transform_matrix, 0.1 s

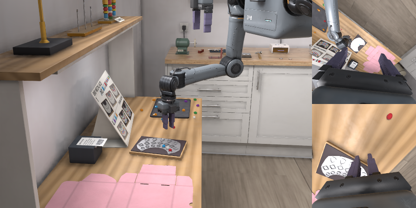R 402 -211 67, 0 0 -100, -98 -22 0, 24. L 316 -57 539, 0 0 -100, 0 100 0, 94. Base. Camera 917 1258 709, -28 -90 -32, -95 30 -1
right matrix: 0.216 -0.976 0.005 0.402 -0.976 -0.216 -0.001 -0.211 0.001 -0.004 -1.000 0.067; gripper: 0.024
left matrix: -1.000 0.000 -0.001 0.316 0.000 1.000 0.000 -0.057 0.001 0.000 -1.000 0.539; gripper: 0.094
base: 0.000 0.000 0.000

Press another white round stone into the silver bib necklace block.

right matrix: 0.182 -0.983 -0.003 0.383 -0.983 -0.182 0.004 -0.268 -0.005 0.002 -1.000 0.065
left matrix: -1.000 0.000 0.000 0.316 0.000 1.000 0.001 -0.057 0.000 0.001 -1.000 0.539
